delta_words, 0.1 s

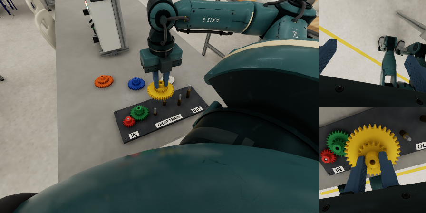R 4 327 359, 0 100 0, 94 0 34, 21. L -490 136 -97, 0 100 0, 67 0 74, 110. Base. Head -48 52. Camera 475, 0 78 62, 100 0 0

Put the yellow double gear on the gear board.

R left 17 down 8 near 24 tipnear 1 ccw 2 tipleft 1 close 5 L right 0 B500500500
